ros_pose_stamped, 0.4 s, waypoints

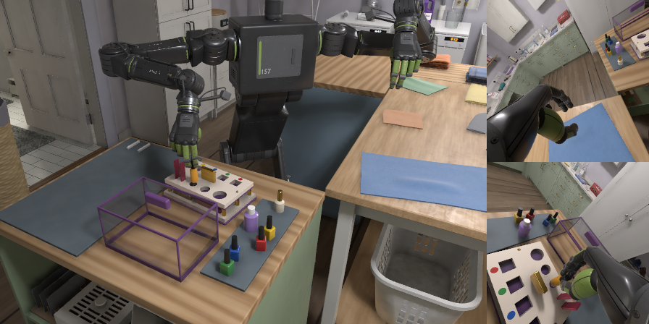R 398 -356 139, 0 0 -100, 94 -33 0, 5, tips 15 35 124, 24 55 125, 6 55 125, -10 43 56, -22 42 51. L 400 249 325, 1 0 -100, -91 42 -1, 32, tips 15 -23 124, 24 -70 125, 7 -70 125, -10 -41 66, -21 -39 60. Base. Camera 1366 -479 698, -83 23 -50, 26 96 1
right_pose: {position: {x: 0.3984, y: -0.3558, z: 0.1386}, orientation: {x: -0.816, y: -0.578, z: 0.000, w: 0.003}}
right_gripper: {position: 0.0049}
right_thumb: {thumb_x: 0.0150, thumb_y: 0.0350, thumb_z: 0.1239}
right_index: {index_x: 0.0240, index_y: 0.0546, index_z: 0.1250}
right_middle: {middle_x: 0.0060, middle_y: 0.0551, middle_z: 0.1250}
right_ring: {ring_x: -0.0101, ring_y: 0.0433, ring_z: 0.0558}
right_little: {little_x: -0.0219, little_y: 0.0419, little_z: 0.0510}
left_pose: {position: {x: 0.3999, y: 0.2492, z: 0.3245}, orientation: {x: -0.537, y: 0.843, z: -0.002, w: 0.003}}
left_gripper: {position: 0.0321}
left_thumb: {thumb_x: 0.0153, thumb_y: -0.0232, thumb_z: 0.1239}
left_index: {index_x: 0.0241, index_y: -0.0704, index_z: 0.1252}
left_middle: {middle_x: 0.0066, middle_y: -0.0704, middle_z: 0.1252}
left_ring: {ring_x: -0.0104, ring_y: -0.0406, ring_z: 0.0663}
left_little: {little_x: -0.0215, little_y: -0.0387, little_z: 0.0600}
base: {forward: 0.0000, left: 0.0000, turn_left: 0.000}

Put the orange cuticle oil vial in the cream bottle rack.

right_pose: {position: {x: 0.3984, y: -0.3558, z: 0.1326}, orientation: {x: -0.813, y: -0.582, z: 0.000, w: 0.002}}
right_gripper: {position: 0.0000}
right_thumb: {thumb_x: 0.0160, thumb_y: 0.0466, thumb_z: 0.1200}
right_index: {index_x: 0.0224, index_y: 0.0494, index_z: 0.1232}
right_middle: {middle_x: 0.0057, middle_y: 0.0492, middle_z: 0.1221}
right_ring: {ring_x: -0.0104, ring_y: 0.0429, ring_z: 0.0557}
right_little: {little_x: -0.0213, little_y: 0.0411, little_z: 0.0512}
left_pose: {position: {x: 0.3995, y: 0.2492, z: 0.3247}, orientation: {x: -0.540, y: 0.842, z: -0.003, w: -0.001}}
left_gripper: {position: 0.0314}
left_thumb: {thumb_x: 0.0145, thumb_y: -0.0236, thumb_z: 0.1242}
left_index: {index_x: 0.0240, index_y: -0.0698, index_z: 0.1251}
left_middle: {middle_x: 0.0065, middle_y: -0.0696, middle_z: 0.1252}
left_ring: {ring_x: -0.0104, ring_y: -0.0407, ring_z: 0.0659}
left_little: {little_x: -0.0213, little_y: -0.0387, little_z: 0.0600}
base: {forward: 0.0008, left: 0.0004, turn_left: 0.000}
